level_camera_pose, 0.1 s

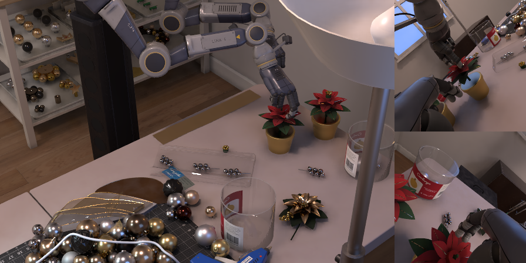R 225 1085 1545, 2 100 -4, 57 -4 -82, 57, tips 15 7 124, 24 79 125, 7 78 125, -10 43 56, -22 42 50. L 200 1110 1752, 6 93 -37, -16 38 91, 88, tips 15 5 124, 24 -98 126, 6 -98 126, -10 -40 66, -22 -39 59. Base. Camera 1234, -2 60 80, 100 3 0
R556771636502600496557496418057t500500500i500500500m500500500r500500500l500500500 L550778688506593463484538591088t500500500i500500500m500500500r500500500l500500500 B500500500

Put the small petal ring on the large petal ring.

R556771636502600496557496418042t500508500i500497500m500497500 Lm500499500
